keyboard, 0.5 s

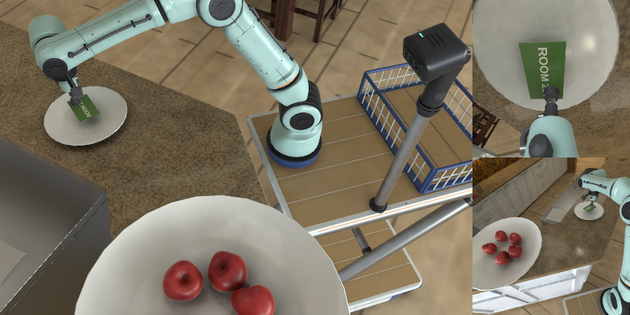R -409 779 780, 0 100 0, -67 0 -74, 0. Camera 817, 0 79 61, 100 0 0

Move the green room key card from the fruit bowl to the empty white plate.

> d1 f2 s2
